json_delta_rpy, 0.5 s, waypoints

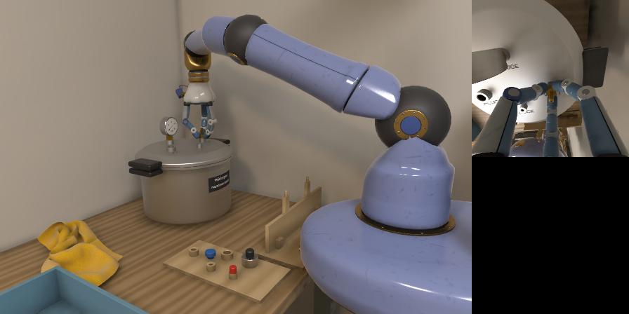R 585 -302 214, 0 0 -100, -80 -61 0, 12, tips 0 -13 146, 14 4 146, -11 10 145. Base. Camera 127 661 413, 33 -91 -25, -94 -34 -3

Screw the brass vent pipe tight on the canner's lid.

{"arm": {"position": {"x": 0.2, "y": -0.2, "z": 1.4}, "grip": 0.18, "thumb": {"thumb_x": 0.0, "thumb_y": -6.9, "thumb_z": 0.3}, "index": {"index_x": 4.9, "index_y": 6.1, "index_z": 0.2}, "middle": {"middle_x": -8.3, "middle_y": 2.2, "middle_z": 0.5}}, "base": {"forward": -0.1, "left": -0.1, "turn_left": 0.0}}
